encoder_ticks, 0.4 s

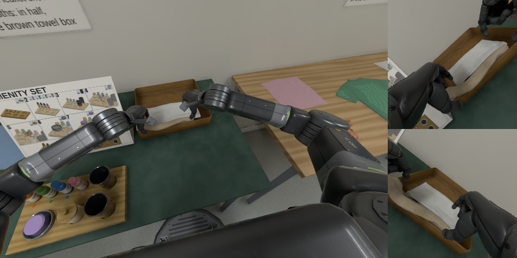R joints 59 40 -68 109 33 -61 58, 524 -86 127, 17 18 -97, 95 24 21, 37, tips 15 11 124, 15 83 125, 6 44 74, -10 40 66, -21 39 60. L joints 53 40 -66 114 26 -69 60, 498 98 108, 16 -10 -98, -97 19 -18, 38, tips 15 -10 124, 15 -83 125, 7 -43 74, -10 -40 66, -21 -39 60. Torso joints 333. Base. Head -12 52. Camera 73 -16 596, 59 -13 -80, -21 -98 0
2720,2503,1272,3289,2420,1357,2703,37,15,11,124,15,83,125,6,44,74,-10,40,66,-21,39,60,2656,2500,1299,3345,2343,1258,2729,38,15,-10,124,15,-83,125,7,-43,74,-10,-40,66,-21,-39,60,333,0,0,2048,1911,2640

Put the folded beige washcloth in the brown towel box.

2720,2503,1272,3289,2420,1357,2703,37,15,11,124,15,83,125,6,44,74,-10,40,66,-21,39,59,2651,2483,1291,3297,2368,1268,2707,37,15,-10,124,15,-83,125,7,-43,73,-10,-40,65,-22,-39,59,333,0,0,2048,1912,2640
